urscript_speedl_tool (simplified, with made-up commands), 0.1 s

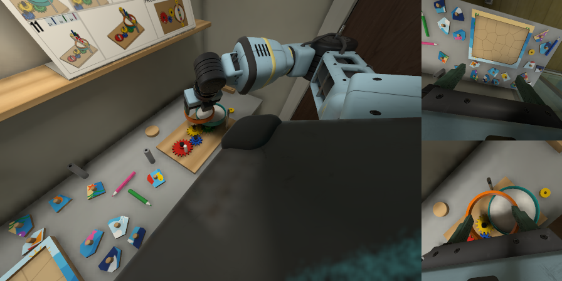R -43 374 448, -20 88 43, 91 0 41, 85. L -435 238 -72, 0 100 0, -58 0 -82, 110. Base. Head -55 52. Camera 1241, 0 78 62, 100 0 0

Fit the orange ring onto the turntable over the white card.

right: speedl(in_tool([-0.010, 0.115, 0.034, 0.00, 0.00, 0.00]), a=5)
right: rq_move(35)
left: speedl(in_tool([0.000, 0.000, 0.000, 0.00, 0.00, 0.00]), a=5)
left: rq_move(0)
set_base([0.000, 0.000, 0.00])
set_head([0.00, 0.00])
